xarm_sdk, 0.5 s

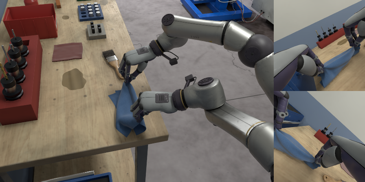R 648 -464 972, 33 13 -94, 83 43 35, 0, tips 17 45 137, 23 57 139, 5 54 137, -12 52 134. L 567 -299 976, 41 -10 -90, -90 -21 -39, 0, tips 17 -43 138, 23 -57 139, 6 -55 138, -12 -53 134. Camera 475 243 1607, 14 -71 -69, -98 -20 1
right.set_servo_cartesian([647.9, -463.8, 971.7, 159.3, 2.2, 116.7])
right.set_gripper_position(0)
right.move_thumb(17.1, 44.6, 137.2)
right.move_index(22.9, 56.7, 138.6)
right.move_middle(5.5, 53.9, 136.9)
right.move_ring(-11.9, 52.4, 134.1)
left.set_servo_cartesian([566.9, -298.6, 975.8, -156.8, -10.2, -81.2])
left.set_gripper_position(0)
left.move_thumb(16.7, -42.7, 138.1)
left.move_index(22.9, -57.3, 138.8)
left.move_middle(5.5, -55.4, 138.2)
left.move_ring(-11.9, -52.9, 134.0)

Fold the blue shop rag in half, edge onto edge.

right.set_servo_cartesian([604.1, -493.0, 931.7, 159.5, 2.1, 116.7])
right.move_thumb(22.0, 85.9, 114.5)
right.move_index(20.9, 29.8, 125.6)
right.move_middle(5.5, 43.6, 130.6)
right.move_ring(-11.5, 53.2, 134.1)
left.set_servo_cartesian([524.9, -327.7, 933.4, -156.9, -10.1, -81.2])
left.move_thumb(18.7, -66.8, 129.1)
left.move_index(21.9, -42.3, 132.8)
left.move_middle(5.5, -49.3, 135.0)
left.move_ring(-12.4, -52.8, 134.0)
